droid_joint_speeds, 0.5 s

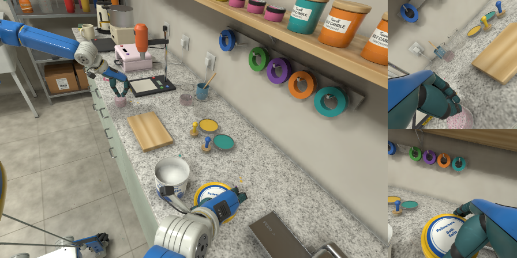R joints 55 85 -57 108 70 -29 63, 641 -255 140, 24 49 -84, 97 -9 22, 96, tips 16 -16 121, 21 110 122, 4 109 125. L joints 31 101 -40 112 78 -43 34, 532 424 77, 0 0 -100, -100 0 0, 3, tips 16 -39 125, 21 -56 125, 4 -58 125. Torso joints 582. Base. Camera 415 -471 638, 39 65 -65, 89 -44 10

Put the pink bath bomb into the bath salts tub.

[0.00, 0.00, 0.00, 0.00, 0.00, 0.00, 0.00, 0.01, -0.003, 0.000, 0.000, 0.000, 0.000, 0.000, 0.000, 0.000, 0.000, -0.05, 0.05, -0.02, -0.09, 0.10, 0.09, -0.14, 0.22, -0.001, 0.083, 0.000, 0.000, -0.078, 0.001, 0.000, -0.069, -0.001, 0.000, 0.000, 0.000, 0.000]
